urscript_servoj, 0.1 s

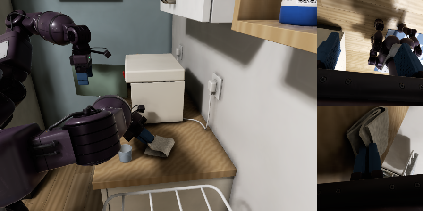R joints 146 26 -98 92 51 -101 33, 775 104 837, 74 -33 -59, 53 -25 81, 3. L joints 90 137 -25 133 129 -83 39, 533 350 1002, 0 0 -100, 0 -100 0, 94. Torso joints 16. Camera 728 -550 1292, 11 89 -44, 99 -13 0
servoj([2.5459, 0.4588, -1.7113, 1.6029, 0.8926, -1.7593, 0.5713]) # right
rq_move(248) # right
servoj([1.5643, 2.3849, -0.4314, 2.3264, 2.2494, -1.4464, 0.6793]) # left
rq_move(0) # left
set_torso([0.016])

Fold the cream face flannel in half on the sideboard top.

servoj([2.5457, 0.4516, -1.7075, 1.6135, 0.8943, -1.7739, 0.5824]) # right
rq_move(255) # right
